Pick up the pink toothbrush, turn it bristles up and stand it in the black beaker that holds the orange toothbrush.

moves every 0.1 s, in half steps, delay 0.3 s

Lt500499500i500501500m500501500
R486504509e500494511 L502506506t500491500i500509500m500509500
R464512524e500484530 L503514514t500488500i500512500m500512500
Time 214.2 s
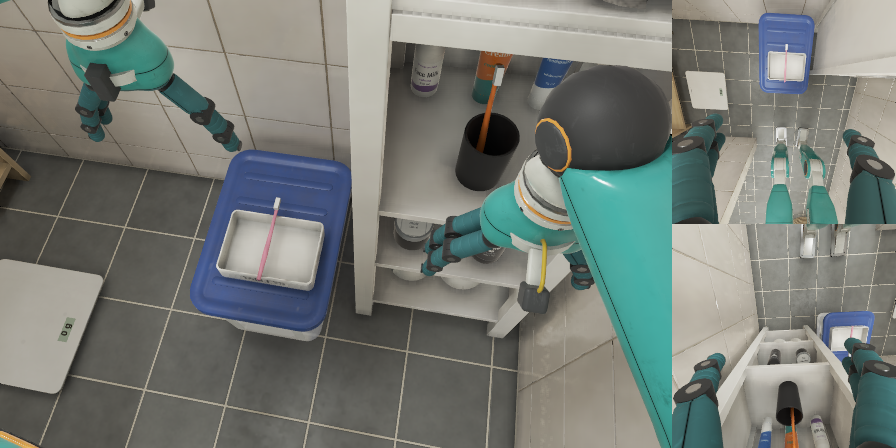C564 R536625299500600500402500518126t500425646i512574647m488574647e558589231 L448614335500600500598500482126t500575645i512426647m488426647e380556303

R444524538e498478546 L505524524t500489500i500511500m500511500
R430540546499500498500e485480557 L505532530t500492500i500511500m500511500
R431558543499502498500e465496549 L508536533t500493500i500511500m500511500
R439576536501502497500 L507536536t500494500i500511500m500511500
R453592524 L509536535t500494500i500511500m500511500
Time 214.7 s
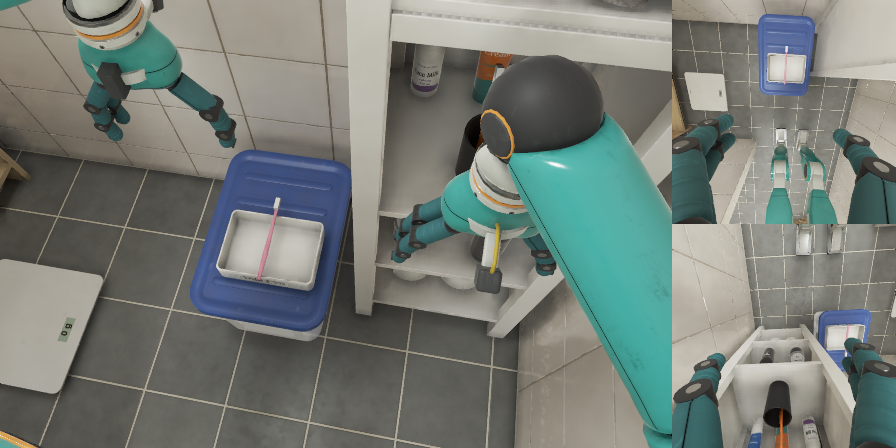C564 R527629305500600500402501518126t500425646i512574647m488574647e557586237 L449618339500600500598500482107t500563646i512438647m488438647e382557303

R473602508501502497500 L506536534t500494500i500511500m500511500
R488606496 L508536533t500493500i500511500m500511500
R497606486501502497500 L508536533t500492500i500511500m500511500
R503598484 L509534529t500491500i500512500m500512500
R503586484501500497500 L509530524t500491500i500512500m500512500
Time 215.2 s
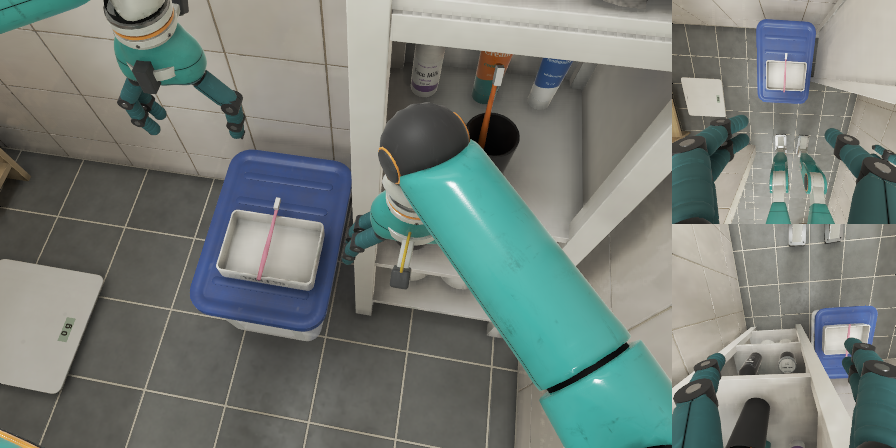C564 R514653312503600499402503520126t500425646i512574647m488574647e546589246 L451628348500600499598500482082t500554646i512455647m488455647e391559303

R496564491 L507524519t500491500i500512500m500512500
R488544496501502497500 L506518515t500491500i500506500m500506500
R487522500 L504510509t500489500i500505500m500505500
R494508500 Lt500488500
Lt500497499i500504499m500504499
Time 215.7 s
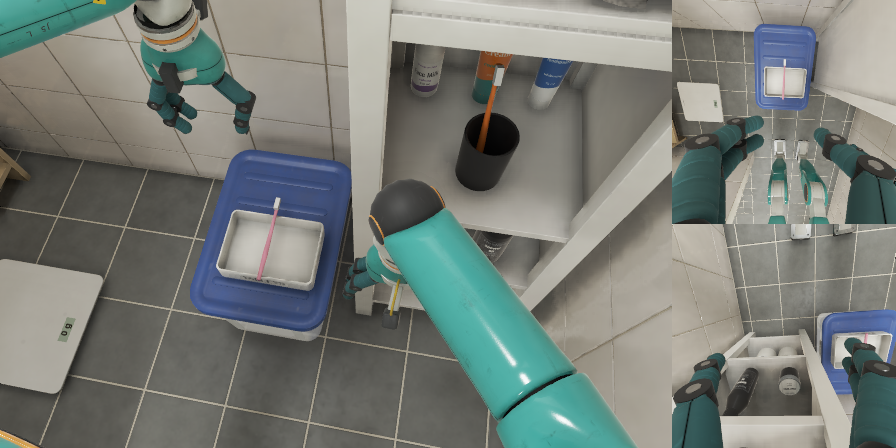C564 R514675309505600499402505521126t500425646i512574647m488574647e539594243 L453636355500600500598500482052t500541646i512471647m488471647e403560301

Lt500491498i500509498m500509498
Lt500497499i500502499m500502499
R499504498 L499506498t500491498i500504499m500504499
R500514496498500501500e502512499 L501514497498500501500t500500501i500497501m500497501e494512507
R499522492e504524500 L500524496t500500501i500496501m500496501e486522514
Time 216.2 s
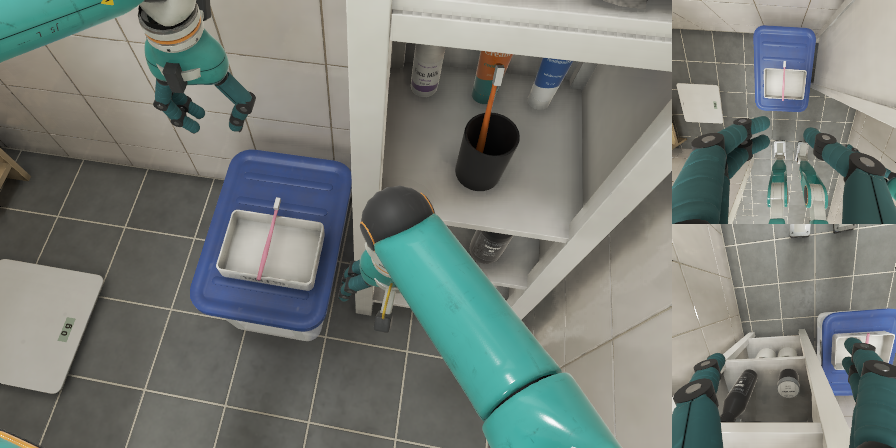C564 R513677309506600499403506522126t500425646i512574647m488574647e536595244 L453637356500600500598500482033t500528645i512479646m488479646e406560301

R499530492497500499500e511534500 L499532496498500501500e475534520
R500528500500500500500e514540503 L498530501e473538525
R501538497498500501500e515550501 L499540498497500499500e472546528
R502542499e516556503 L500540500e472550528
R501546502e512556504 L501544502500500500500e477552524
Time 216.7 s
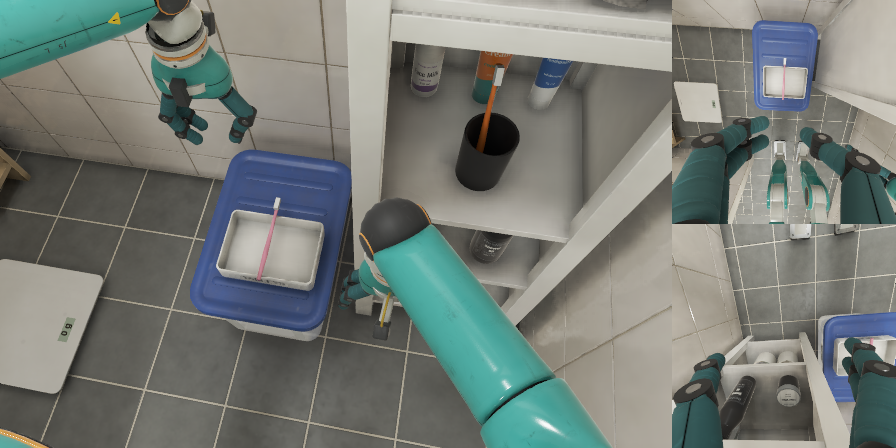C564 R512683307506600498403506521126t500425646i512574647m488574647e537599244 L453643355500600499598500482033t500526646i512476647m488476647e403564303

R501548504e508554504 L501548502e484550519
R500542504e508550504 L501542502e485548518
R499538503e510550503 L501538502e485546516
R501538502e511550500 L501538502e487546516
R501540502e509548501 L498540501e488546513
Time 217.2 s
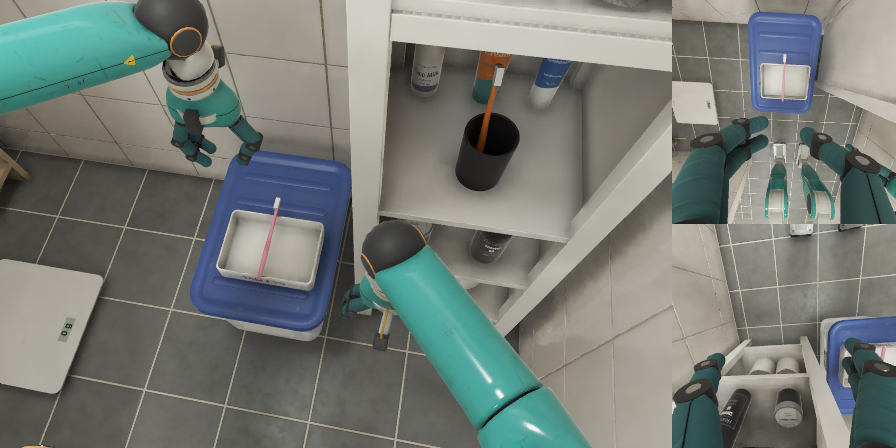C564 R512696307505600497403506521126t500425646i512574647m488574647e540614244 L453657354500600498598500482034t500526646i512475647m488475647e397578310

R501538502e507546502 L501536502e489542511
R501538502e507544502 L501538502502500499500e491542510
R501536502502500499500e507544502 L501536502e493542509
R501540502e504544500 L500538500e494542507
R501538502e503542501 L501536502e496540506
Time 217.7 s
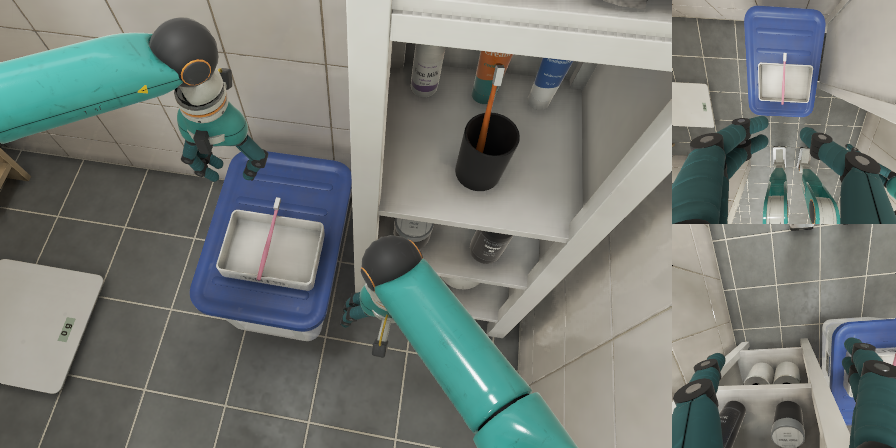C564 R512707307505600497403506522126t500425646i512574647m488574647e542627245 L453667354500600498598500482034t500526646i512475647m488475647e394591314

R499536503e503540501 L501536502e496540506
R501540502e503540501 L500540500e496540506
R500542500e503540501 L500540500e496540506
R500540500e503540501 L500538500e496540506
R501536502e503540501 L501538502e496538506
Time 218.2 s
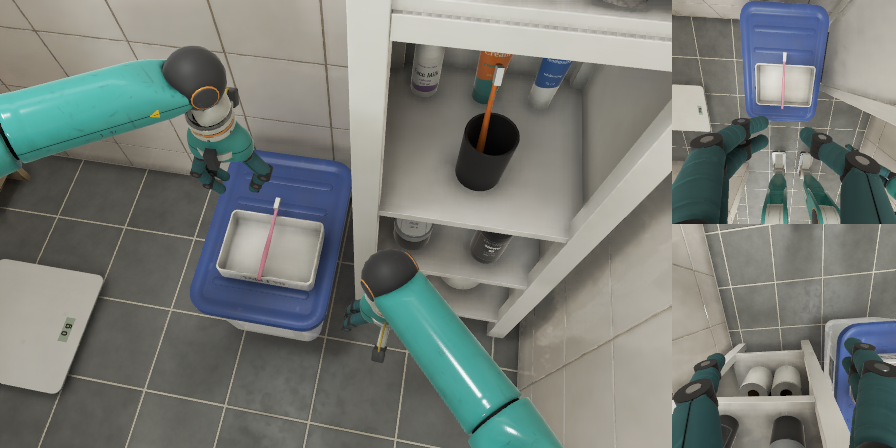C564 R512717307506600498403506522126t500425646i512574647m488574647e544639245 L453677355500600499598500482034t500526646i512475647m488475647e392602316

R501540502e503540501 L500542500e498540505
R500542500e503540501 L500542500e496542506
R500540500e504540500 L500538500e496540506
R501540502e503540501 L500540500e496540506
R500542500e503540501 L498542501e496542506
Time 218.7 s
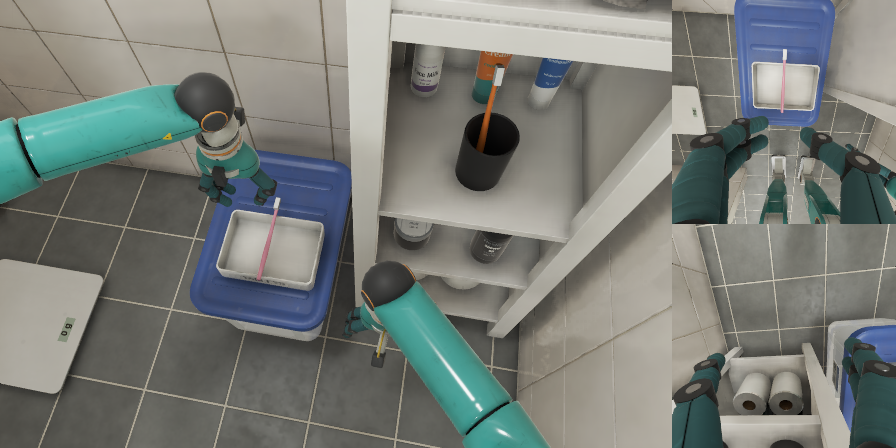C564 R513728308506600498403506522126t500425646i512574647m488574647e544650245 L453688355500600499598500482034t500526646i512475647m488475647e391613317

R500540500e504540500 L501540502e496540508
R500540500e504542500 L501540502e496542508
R500542500e504544500 L500542500e495544508
R498542501e505544502 L500542500e493544509
R501542502e505544502 L500542500e495544508
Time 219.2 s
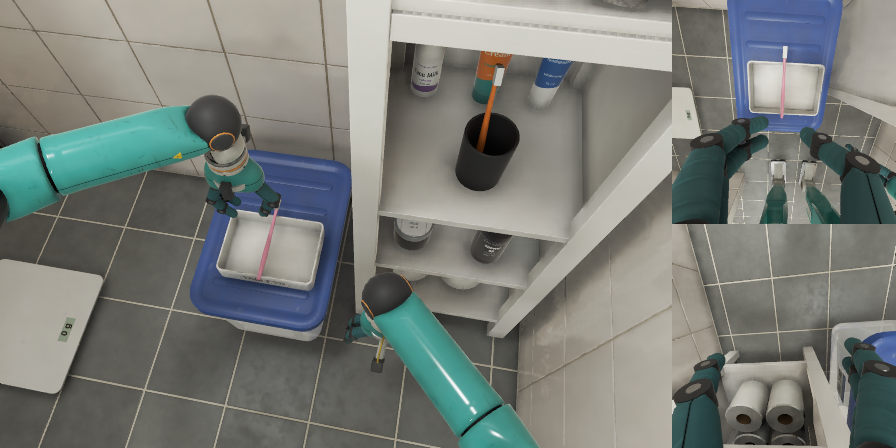C564 R513739308506600498403506522126t500425646i512574647m488574647e545661246 L453699355500600499598500482034t500526646i512475647m488475647e390624319

R501540502e505544502 L500542500e495544508
R500540500e507546502 L500540500e493546509
R500542500e507546502 L500542500e493546511
R500542500e507546502 L501542502e493546511
R501540502e507548502 L501540502e493546511
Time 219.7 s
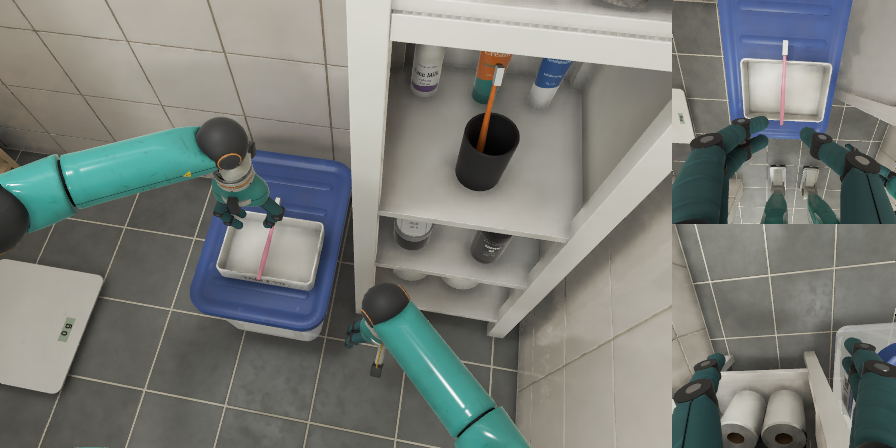C564 R513751308505600498403506522126t500425646i512574647m488574647e546673247 L453711355500600499598500482034t500526646i512475647m488475647e388636321

R501540502e507548502 L501538502e492546512
R501536502502500499500e510546503 L500536500502500499500e492546512
R501530502e511544502 L500528500e490542512
R500522500e510536503 L500520500e493532511
R500516500e505524502 L501514502e496522508
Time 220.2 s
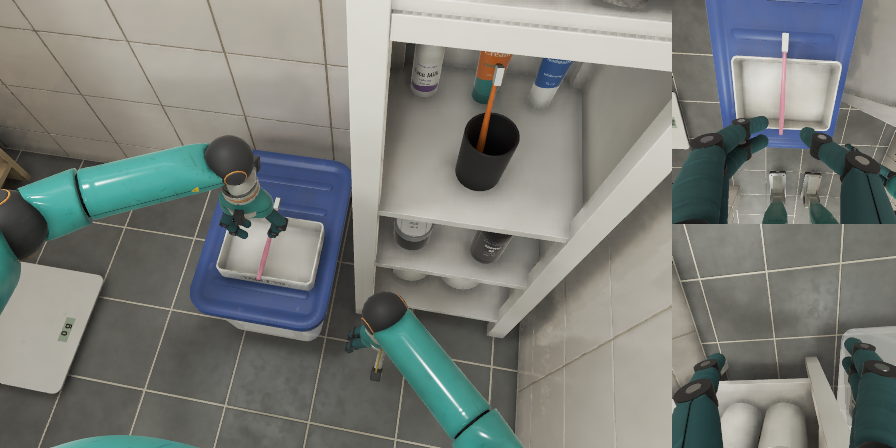C564 R513762308506600498403506522126t500425646i512574647m488574647e548686247 L453722355500600499598500482034t500526646i512475647m488475647e387649324

Re503510503 Le500510504
R501502502
hold
hold
hold
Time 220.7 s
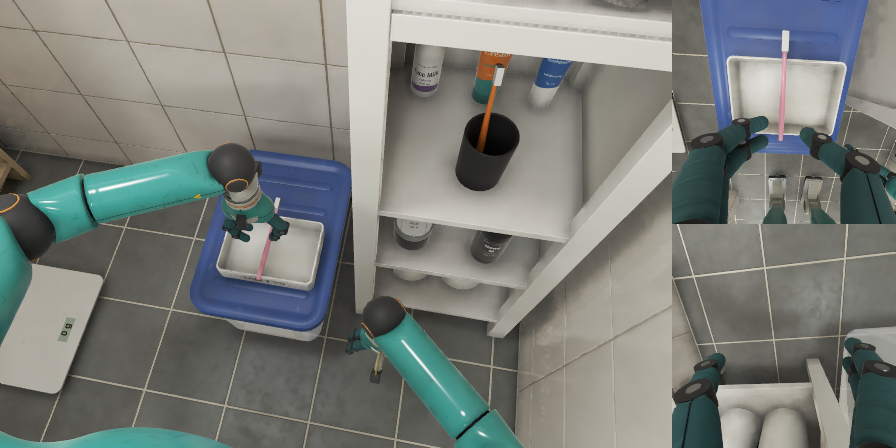C564 R513766309506600499403506522126t500425646i512574647m488574647e550694248 L453725356500600500598499482034t500526646i512475647m488475647e385657327

hold
L503516526t500499500i500501500m500501500
L509532552t500494498i500504499m500504499
L510552562501500502500t500497500i500503500m500503500
L511568558t500495499i500504499m500504499
L506570538t500490497i500508498m500508498
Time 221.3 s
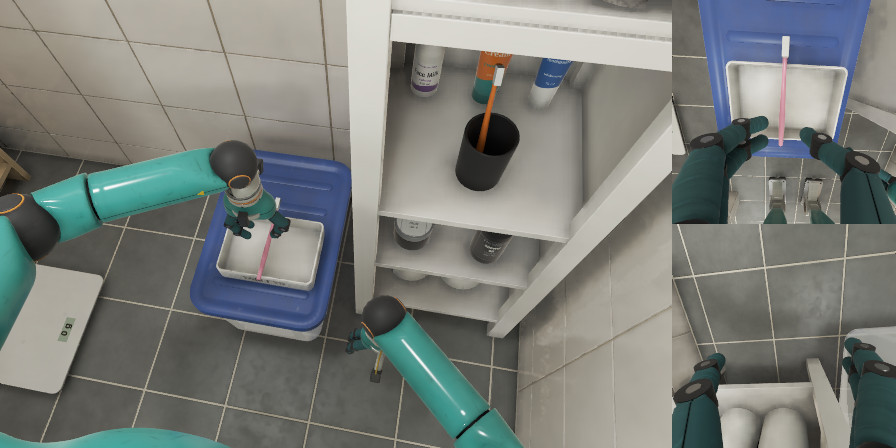C564 R513766309506600499403506522126t500425646i512574647m488574647e550694248 L454728360500600499598500482033t500526646i512475647m488475647e386657327

L503562518t500498500i500501500m500501500
L500546506t500495499i500504499m500504499
L500532500t500505502i500497501m500497501
L500516500
L500506500i500497501m500497501
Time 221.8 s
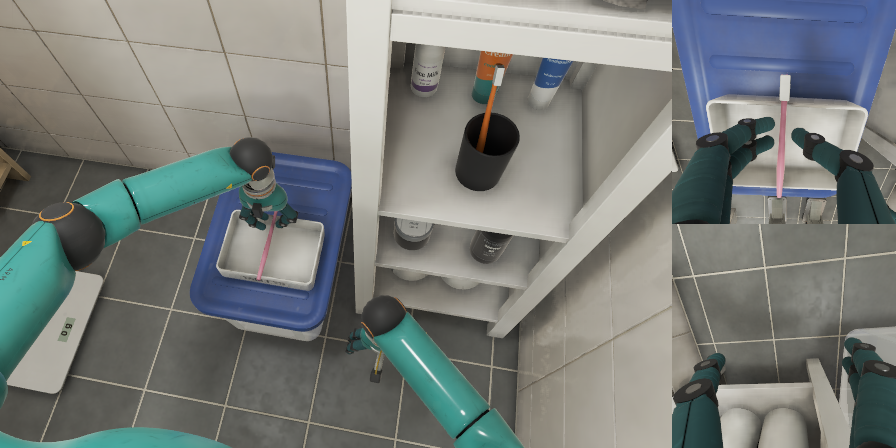C564 R513766309506600499403506522126t500425646i512574647m488574647e550694248 L456744370499600499598500482019t500517644i512482645m488482645e400661326

hold
hold
Lt500496500i500504500m500504500
hold
Lt500496500
Lt500496500i500504500m500504500
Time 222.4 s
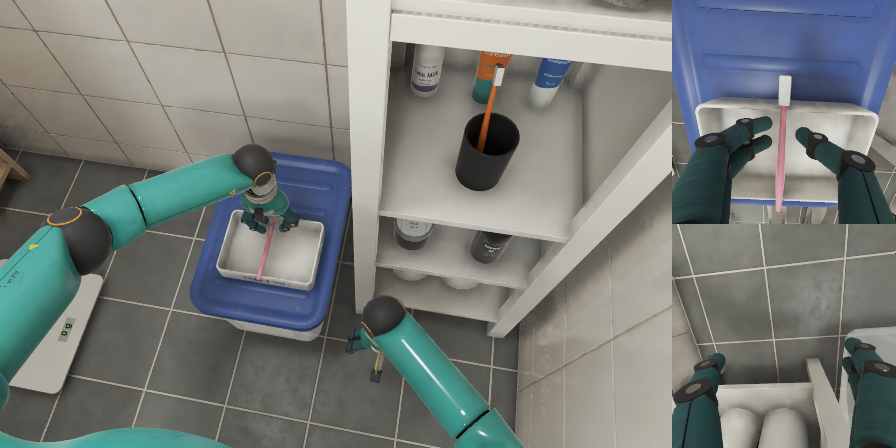C564 R513766309506600499403506522126t500425646i512574647m488574647e550694248 L456747370500600500598500482025t500521645i512479646m488479646e402663325

Lt500496500i500504500m500504500
Lt500496500
Lt500496500i500504500m500504500
Lt500496500i500504500m500504500
Lt500496500i500504500m500504500
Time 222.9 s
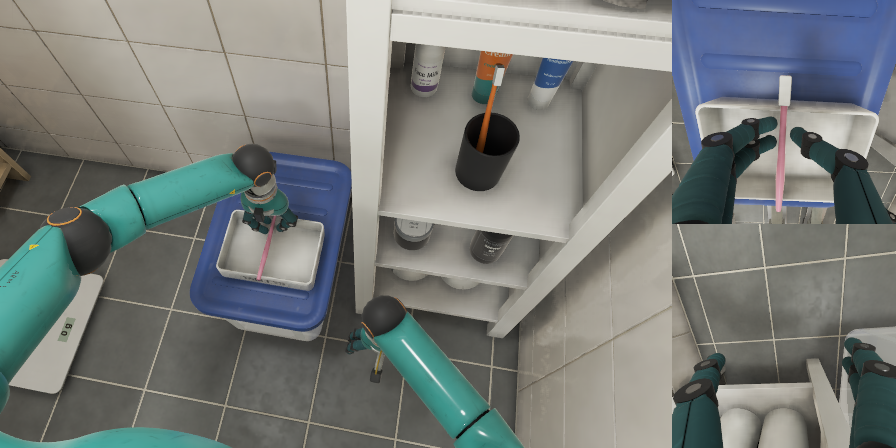C564 R513766309506600499403506522126t500425646i512574647m488574647e550694248 L456747370500600500598500482012t500515645i512485646m488485646e402663325

Lt500499500i500499500m500499500
Lt500493497i500505498m500505498
Lt500486493i500510495m500510495
Lt500482491i500515494m500515494
Li500514494m500514494
hold
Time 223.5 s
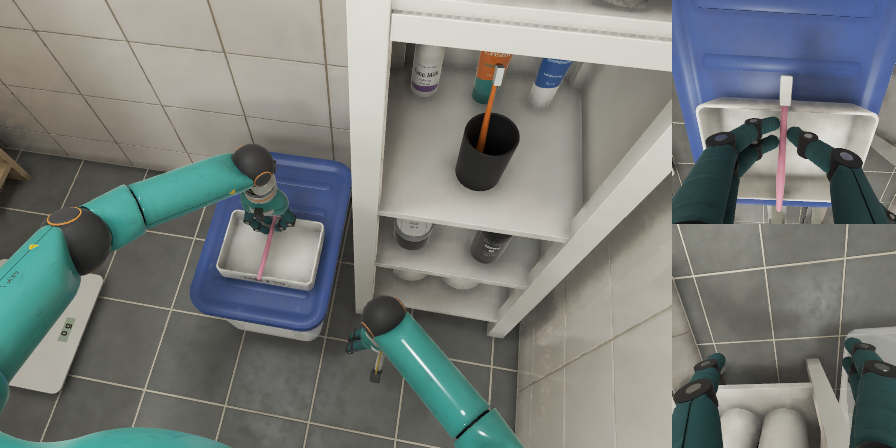C564 R513766309506600499403506522126t500425646i512574647m488574647e550694248 L455747370500600500598500482006t500511645i512488646m488488646e402663325

hold
L500480500
L500456500
L500438500
L497436499
L498456501
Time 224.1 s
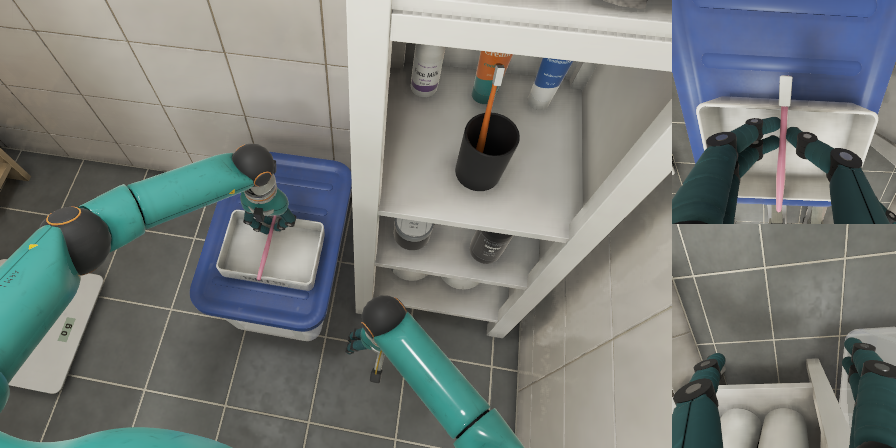C564 R513766309506600499403506522126t500425646i512574647m488574647e550694248 L455745370499600500598500482004t500510645i512489646m488489646e401662325

hold
hold
hold
L500488477
L501474451
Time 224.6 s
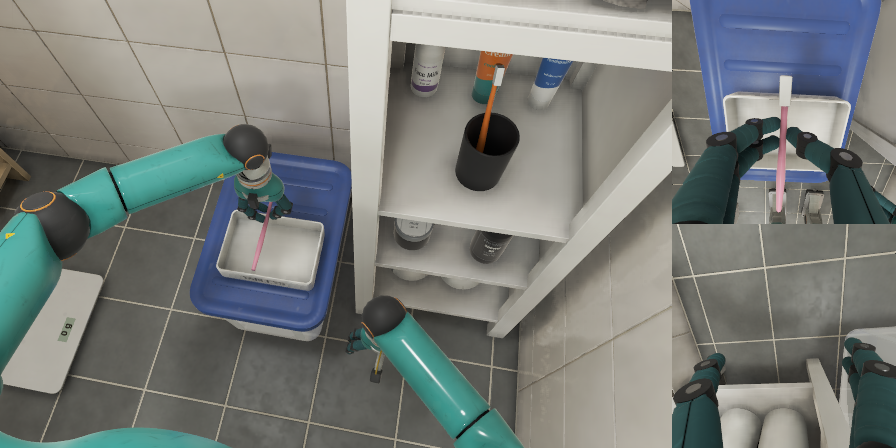C564 R513766309506600499403506522126t500425646i512574647m488574647e550694248 L455733370500600500598500482004t500510645i512489646m488489646e396657328

L506456430
L513442420
L519434420
L525430424
L532424430
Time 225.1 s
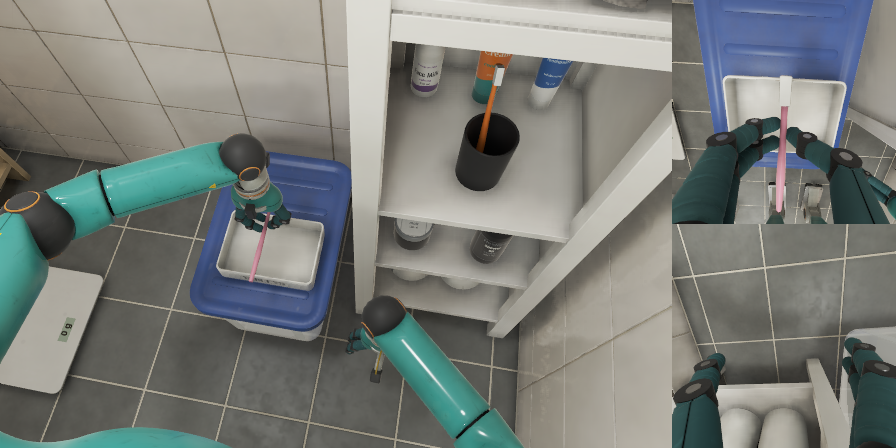C564 R513766309506600499403506522126t500425646i512574647m488574647e550694248 L456728361500600500598500482004t500510645i512489646m488489646e390657328

L534424438500502500500
L538422441507506497500
L543420443517510494500
L546416446521512492500
L549416449522512492500e544458515
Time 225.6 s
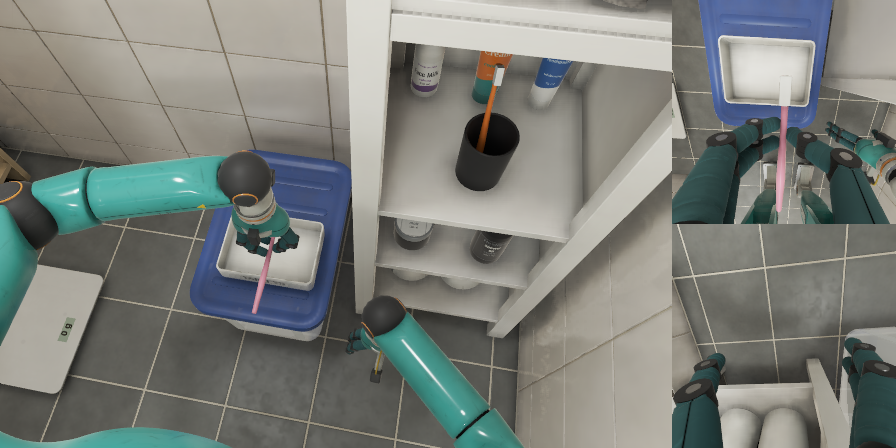C564 R513766309506600499403506522126t500425646i512574647m488574647e550694248 L463708341500600501598500481004t500510645i512489646m488489646e389652330

L552418455524510491500e552438519
L554420461526510490500e556418519
L558418466528510489500e563406515
L559418469530510489500e569404506
L561418475531508491500e571400497
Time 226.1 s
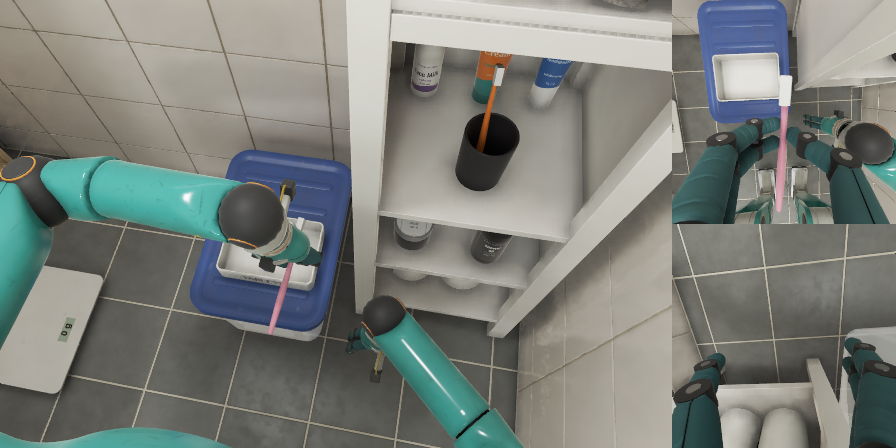C564 R513766309506600499403506522126t500425646i512574647m488574647e550694248 L476686327508597521596498471004t500510645i512489646m488489646e399641334

R500500500 L563422481531508491500e572408486
L566422484533506490500e572404475
L567426490534506489500e568420470
L570426497534504489500e563438468
L568430504534504489500
